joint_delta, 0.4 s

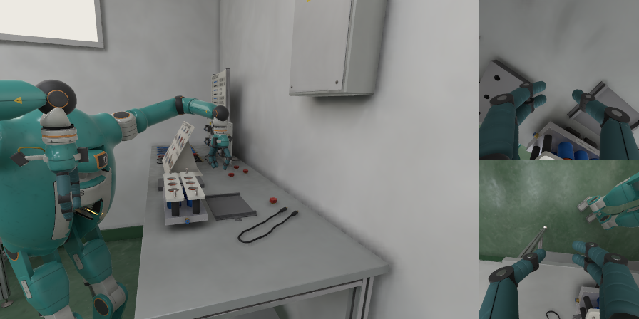R joints 102 77 -66 121 108 -94 -75, 389 -208 156, -2 1 -100, -81 59 2, 40, tips 0 -29 146, 12 28 147, -12 28 147. L joints 90 106 -76 108 -75 83 11, 398 454 108, -1 0 -100, 98 -20 -1, 40, tips 0 29 145, 12 -28 147, -12 -27 146. Torso joints 454. Base. Camera 943 -524 390, -40 89 -22, 91 42 2

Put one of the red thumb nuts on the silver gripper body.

R500500500500500500500501t500500500i500500500m500500500 L435545480399518461787501t500500500i500500500m500499500
